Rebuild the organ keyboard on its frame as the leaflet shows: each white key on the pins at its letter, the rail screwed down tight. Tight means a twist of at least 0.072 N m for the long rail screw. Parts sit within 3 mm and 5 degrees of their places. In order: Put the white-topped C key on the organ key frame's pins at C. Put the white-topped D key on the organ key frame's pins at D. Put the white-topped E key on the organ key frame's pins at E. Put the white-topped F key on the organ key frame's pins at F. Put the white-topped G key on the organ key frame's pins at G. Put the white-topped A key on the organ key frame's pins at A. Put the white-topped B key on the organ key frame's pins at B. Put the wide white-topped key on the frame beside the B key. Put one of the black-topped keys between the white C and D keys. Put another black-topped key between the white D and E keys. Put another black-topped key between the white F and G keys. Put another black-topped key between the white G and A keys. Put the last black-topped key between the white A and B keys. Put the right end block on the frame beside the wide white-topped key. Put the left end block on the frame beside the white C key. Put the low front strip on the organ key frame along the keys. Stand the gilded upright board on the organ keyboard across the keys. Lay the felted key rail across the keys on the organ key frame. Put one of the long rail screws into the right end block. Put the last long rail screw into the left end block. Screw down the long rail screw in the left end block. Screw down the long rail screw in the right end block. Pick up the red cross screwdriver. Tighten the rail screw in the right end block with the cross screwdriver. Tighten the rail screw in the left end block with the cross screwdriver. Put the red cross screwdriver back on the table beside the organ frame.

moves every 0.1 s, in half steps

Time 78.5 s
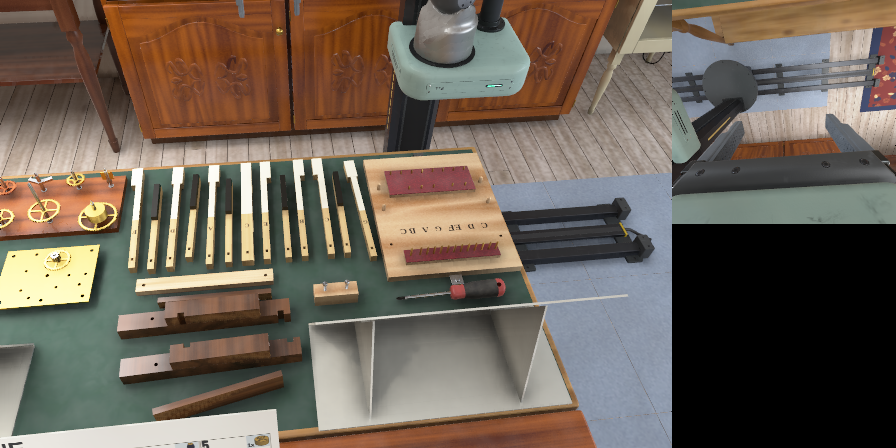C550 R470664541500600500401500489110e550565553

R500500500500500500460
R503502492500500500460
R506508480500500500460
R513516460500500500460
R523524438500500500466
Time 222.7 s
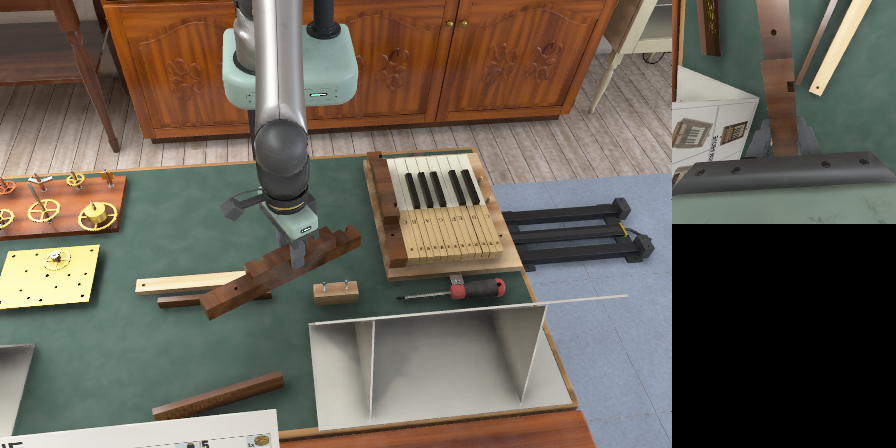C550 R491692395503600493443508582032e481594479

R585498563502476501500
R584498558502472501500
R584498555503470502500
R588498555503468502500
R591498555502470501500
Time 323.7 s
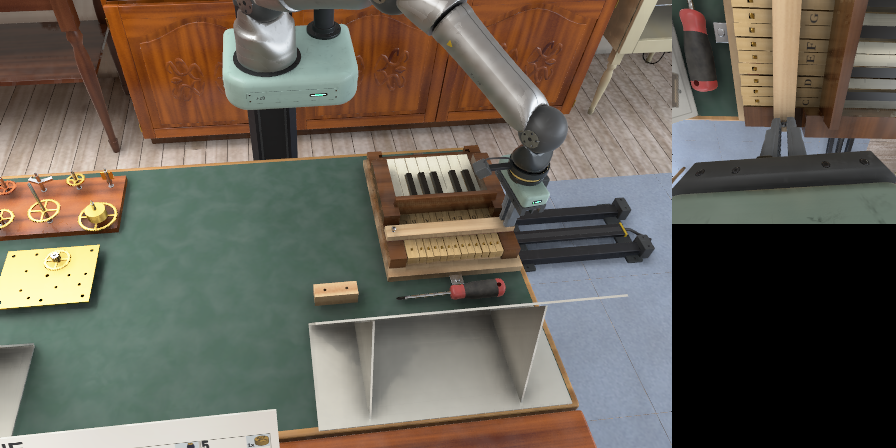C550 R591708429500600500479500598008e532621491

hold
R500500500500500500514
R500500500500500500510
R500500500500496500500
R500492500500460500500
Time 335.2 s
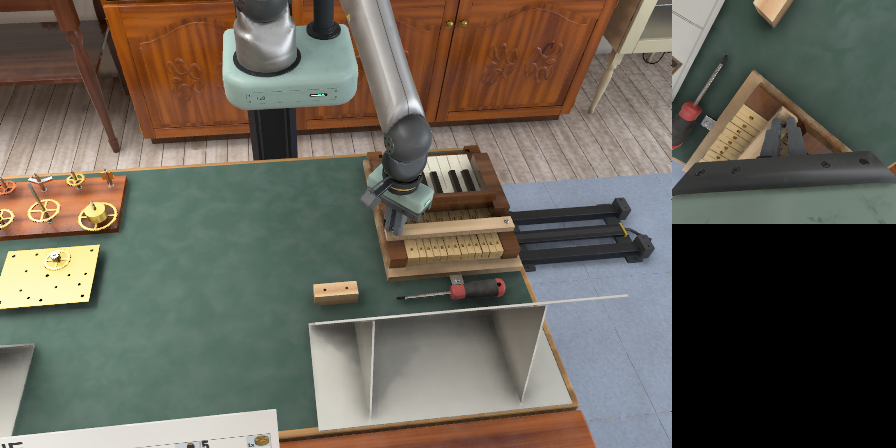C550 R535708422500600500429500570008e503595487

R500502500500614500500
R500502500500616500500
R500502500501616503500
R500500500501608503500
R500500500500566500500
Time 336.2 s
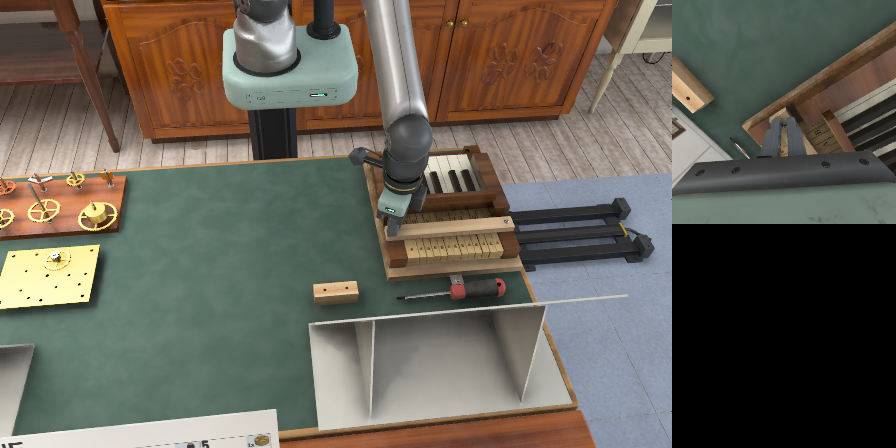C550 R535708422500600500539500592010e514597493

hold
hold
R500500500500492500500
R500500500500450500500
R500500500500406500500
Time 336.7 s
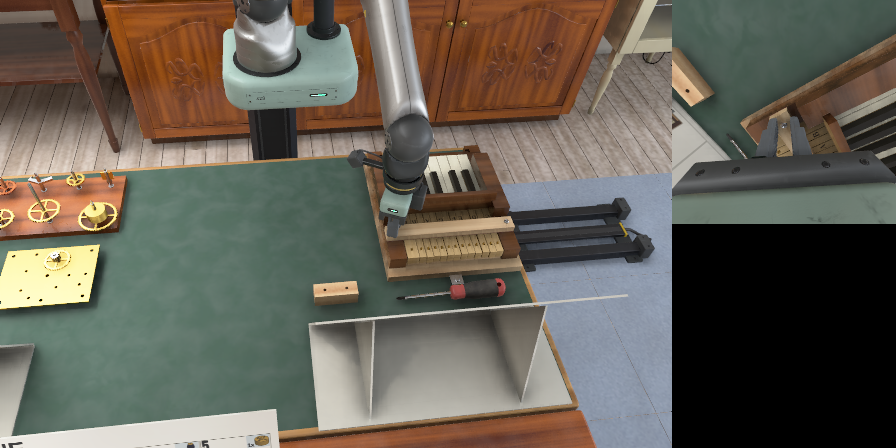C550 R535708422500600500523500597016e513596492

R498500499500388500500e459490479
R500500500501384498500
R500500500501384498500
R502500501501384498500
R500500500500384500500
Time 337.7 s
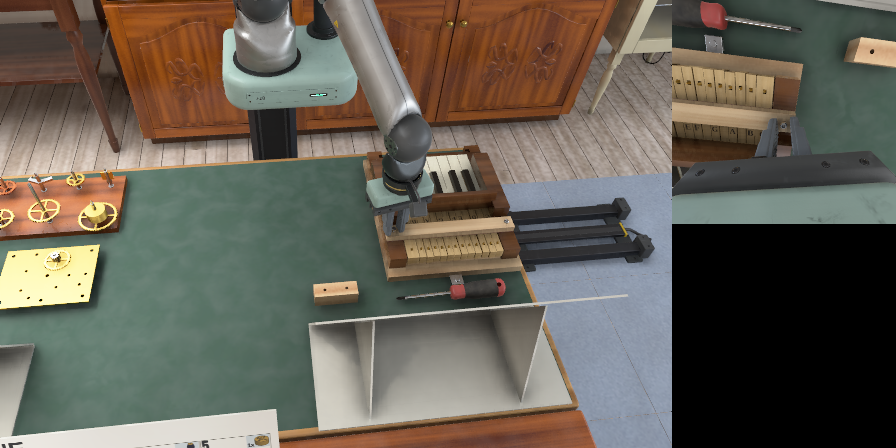C550 R535708422500600500409500458016e493595481

R502500501500384500500
R500500500500386500500
R500500500500384500500
R500502500501384498500
R500500500501384498500
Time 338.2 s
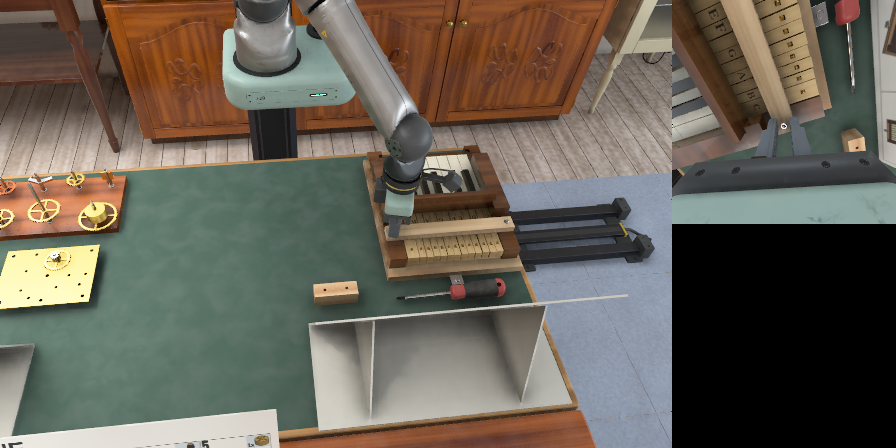C550 R535708422500600500498500400016e484598476

R500500500500384500500
R500500500500386500500
R500500500500384500500
R500500500499384497500
R500500500501392498484e465524481
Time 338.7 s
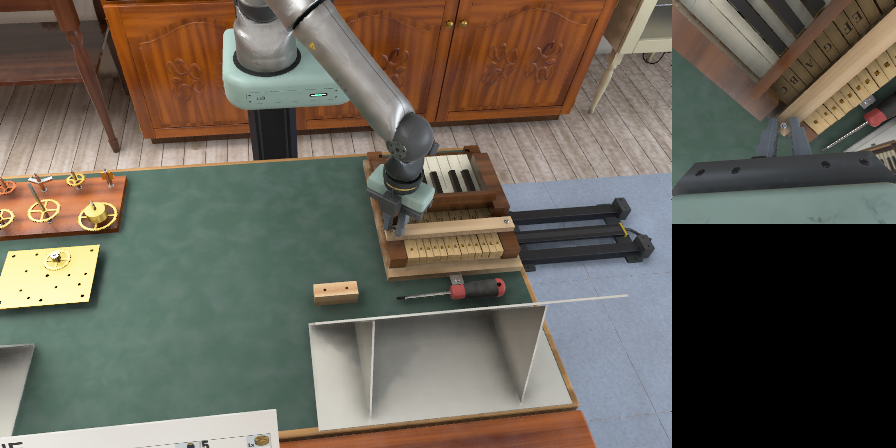C550 R535708422500600500589500455016e475603471

R500500500500434500500
hold
R500500500498498499500
R500500500500508500500
R500502500500550500500
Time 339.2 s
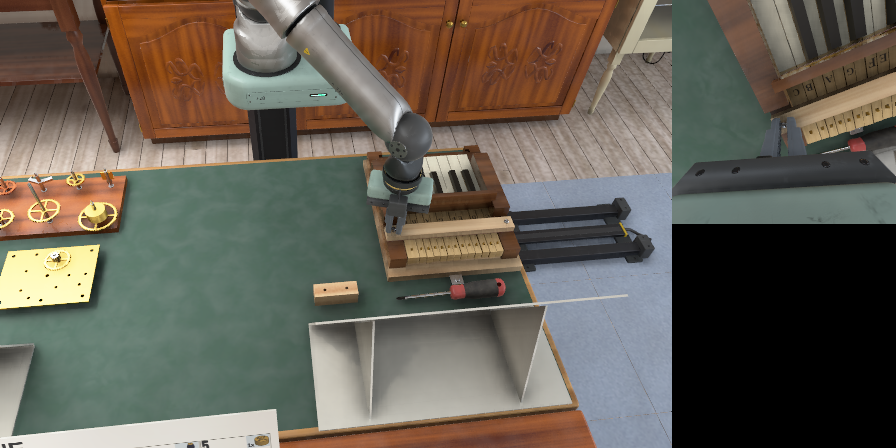C550 R535708422500600500598500480008e472604469

R500502500500594500500
R500502500500612500500
R500502500502616501500
R500502500502616501500
R500502500499616502500
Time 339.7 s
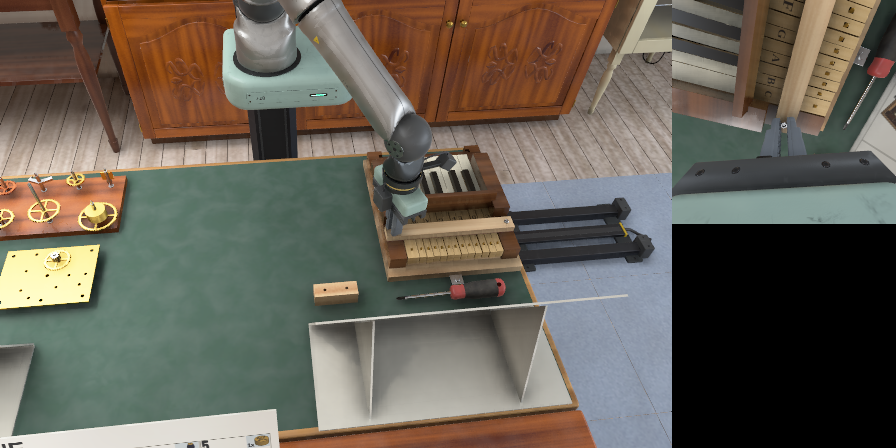C550 R535708422501600501534500406008e480599474

R500502500499616502500
R500502500502616501500
R500502500502616501500
R500502500499616502500
R500502500499616502500
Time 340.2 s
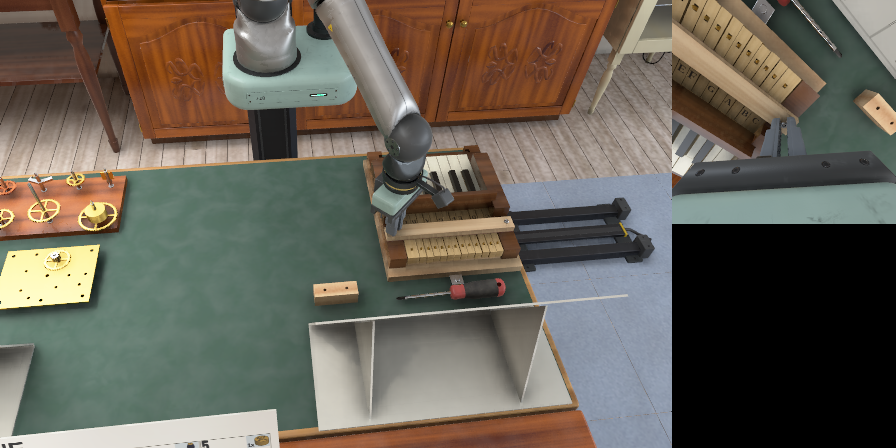C550 R535708422500600500430500428008e490596480

R500502500500616500500e527496514
R500502500500616500500
R500502500500616500500
R500502500502616501500
R500502500502616501500
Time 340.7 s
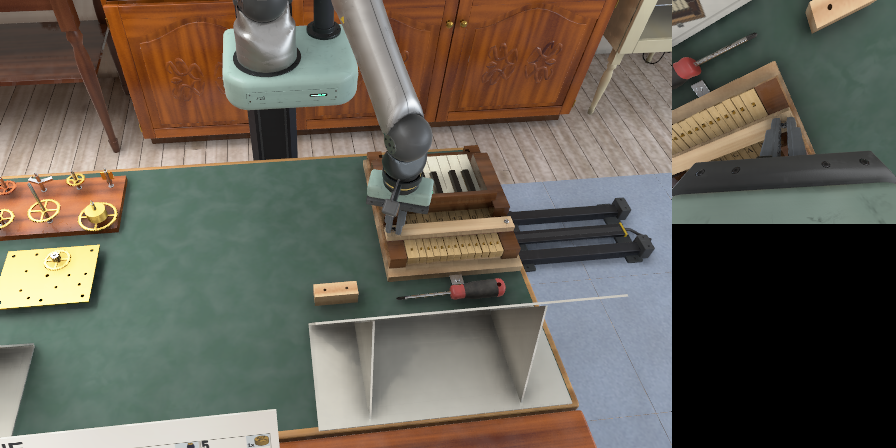C550 R535708422500600500405500532008e499595485

R500502500499616502500
R500502500499614502500
R500502500500616500500
R500500500500616500500
R500500500499616502500
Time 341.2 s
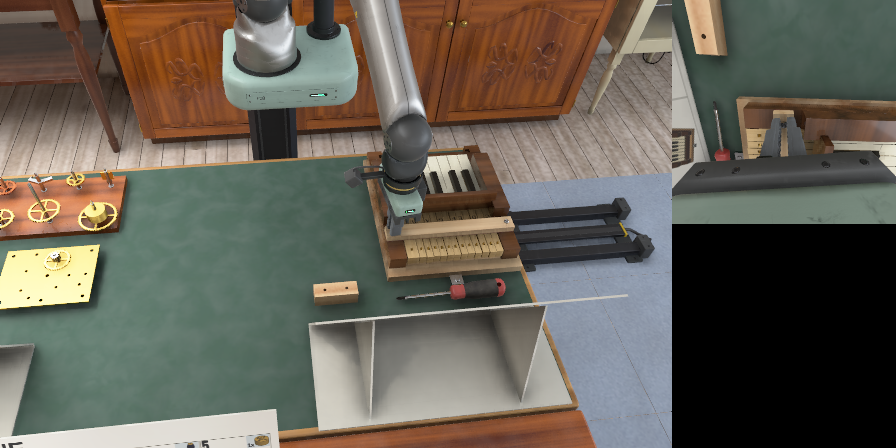C550 R535708422501600500487500599008e509595490

R500500500501608503500
R500500500500566500500
R500500500500522500500
hold
hold
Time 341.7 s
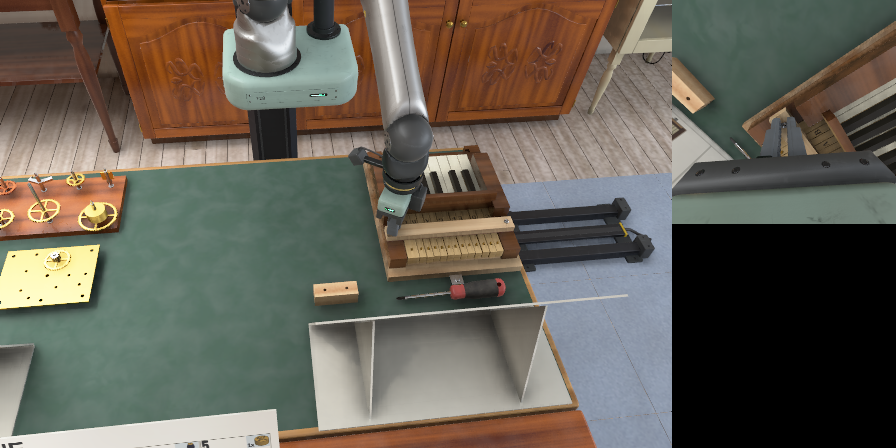C550 R535708422500600500539500592008e514597493

R500500500500498500514
R500500500500500500508
R500500500500492500500
R500500500500450500500
R500500500500406500500
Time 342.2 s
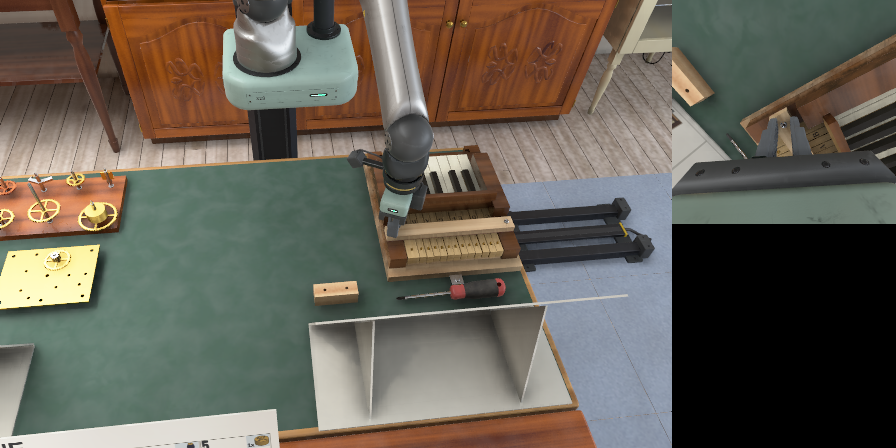C550 R535708422500600500523500597016e512596492

R498500499500388500500
R500500500501384498500
R500500500501384498500
R500500500500384500500
R500500500500384500500
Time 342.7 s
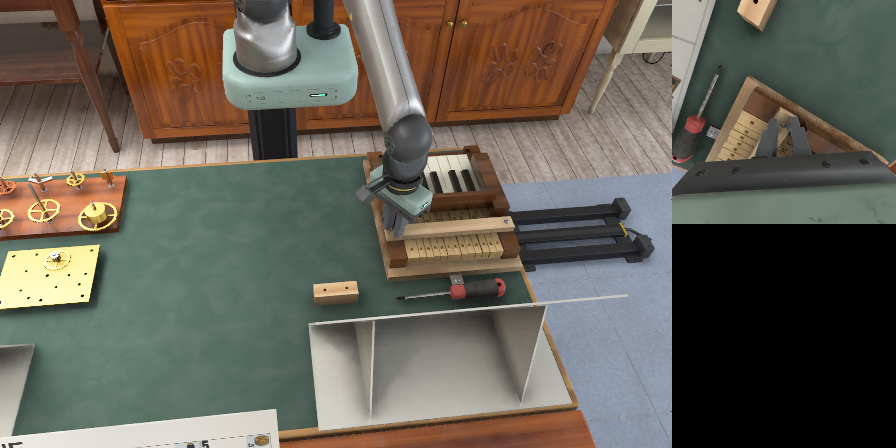C550 R535708422500600500423500564016e503595487

R500500500501384498500
R500500500501384498500
R500500500500384500500
R500500500500384500500e459504479
R500500500501384498500
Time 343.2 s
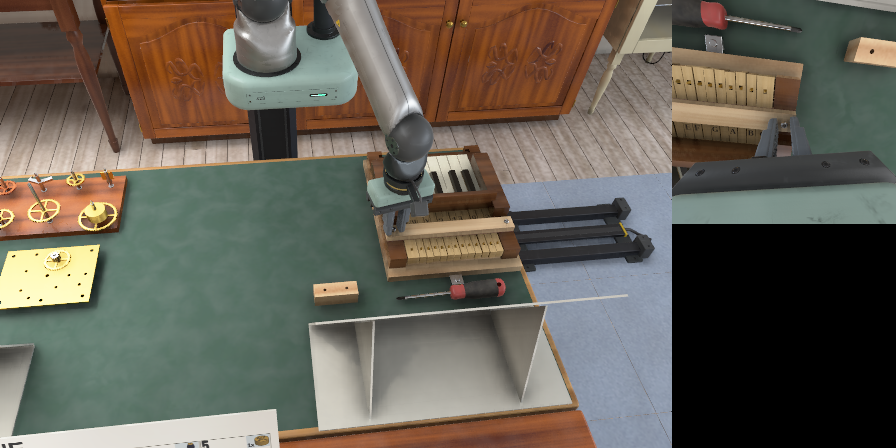C550 R535708422500600500409500458016e493595481

R498500499501384498500
R500500500500386500500
R500500500500386500500
R500502500500384500500
R500500500500384500500
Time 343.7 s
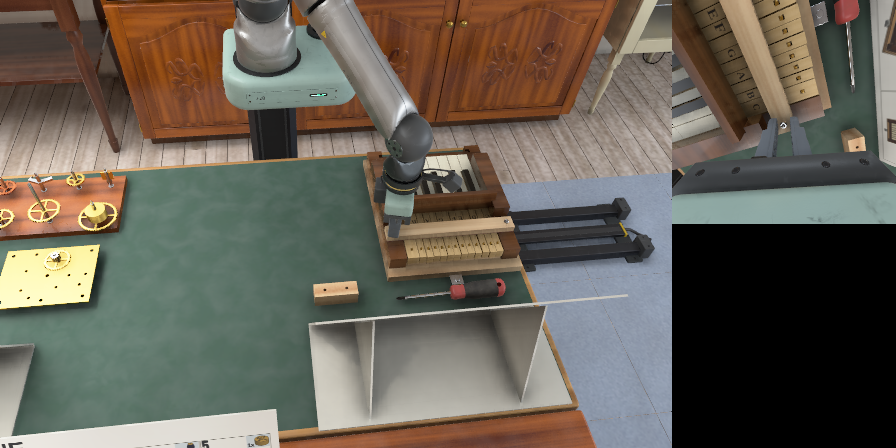C550 R535708422500600500498500400016e484598476

R502500501501384498500
R500500500501384498500
R498500499500384500500
R500500500498384499500
R500500500499392497484
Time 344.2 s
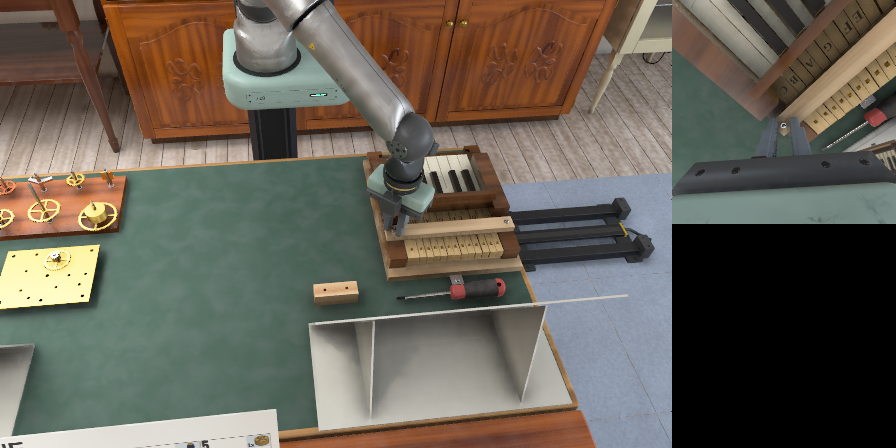C550 R535708422500600500589500455016e475603471

R500500500500434500500
R500500500500478500500
hold
R500500500500510500500
R500502500500550500500
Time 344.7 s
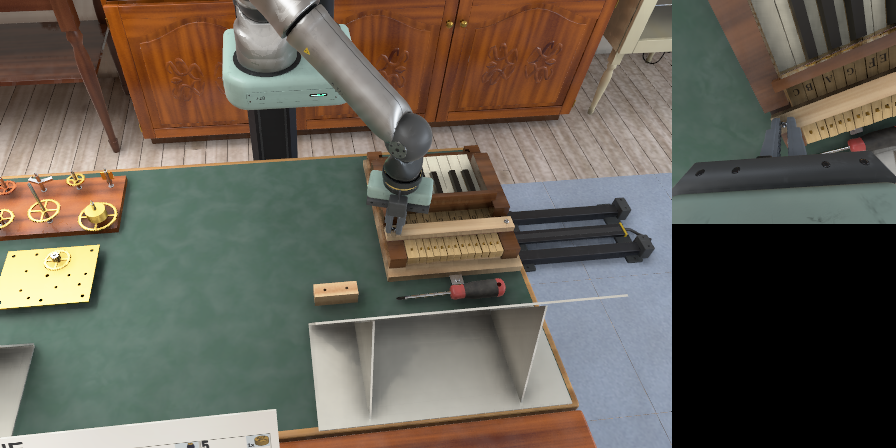C550 R535708422500600500598500480008e473604470

R500502500500594500500
R500502500502612501500e529484515
R500502500502616501500
R500502500499616502500
R500502500499616502500
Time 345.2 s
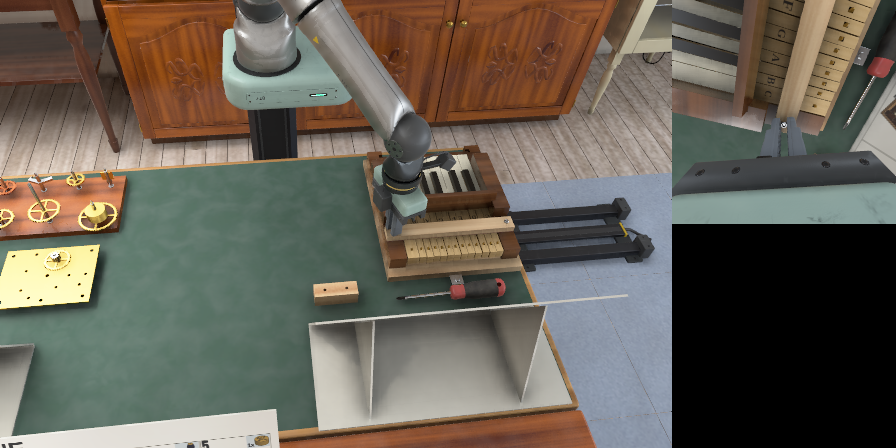C550 R535708422500600500534500406008e480599474

R500502500502616501500
R500502500502616501500
R500502500499616502500
R500502500499616502500
R500502500500616500500
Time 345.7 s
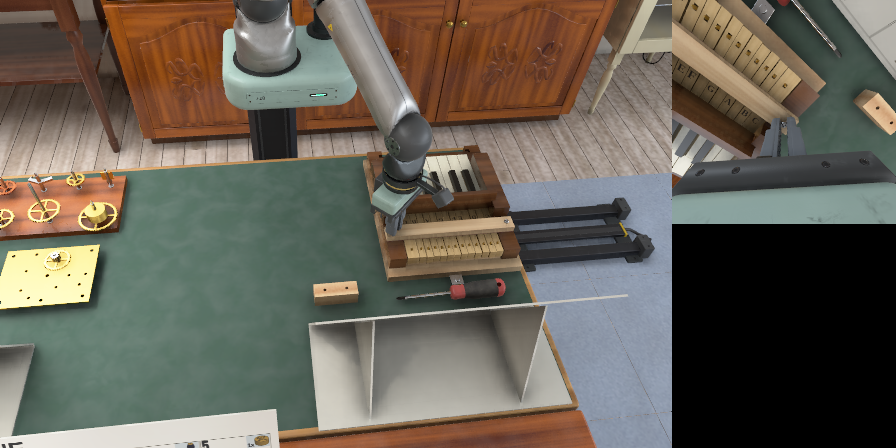C550 R535708422500600500430500428008e490596480

R500502500500616500500e529496515
R500502500502616501500
R500502500502616501500
R500502500499616502500
R500500500499614502500
